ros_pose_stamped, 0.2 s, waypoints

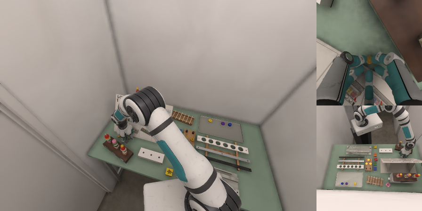R 547 328 38, 7 -4 -100, 68 73 2, 25, tips 0 -21 146, 20 -6 147, 12 17 146, -12 16 146, -19 -6 146. Base. Camera 23 178 877, 69 -10 -72, -14 -99 0
pose: {position: {x: 0.5469, y: 0.3285, z: 0.0379}, orientation: {x: 0.365, y: 0.930, z: -0.004, w: 0.041}}
gripper: {position: 0.0254}
thumb: {thumb_x: 0.0000, thumb_y: -0.0209, thumb_z: 0.1464}
index: {index_x: 0.0197, index_y: -0.0064, index_z: 0.1467}
middle: {middle_x: 0.0120, middle_y: 0.0169, middle_z: 0.1464}
ring: {ring_x: -0.0123, ring_y: 0.0165, ring_z: 0.1464}
little: {little_x: -0.0192, little_y: -0.0061, little_z: 0.1463}
base: {forward: 0.0000, left: 0.0000, turn_left: 0.000}

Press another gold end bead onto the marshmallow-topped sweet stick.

pose: {position: {x: 0.5469, y: 0.3284, z: 0.0334}, orientation: {x: 0.365, y: 0.930, z: -0.004, w: 0.041}}
gripper: {position: 0.0251}
thumb: {thumb_x: 0.0000, thumb_y: -0.0206, thumb_z: 0.1465}
index: {index_x: 0.0196, index_y: -0.0068, index_z: 0.1461}
middle: {middle_x: 0.0126, middle_y: 0.0167, middle_z: 0.1461}
ring: {ring_x: -0.0125, ring_y: 0.0165, ring_z: 0.1464}
little: {little_x: -0.0195, little_y: -0.0062, little_z: 0.1465}
base: {forward: 0.0001, left: -0.0001, turn_left: 0.000}
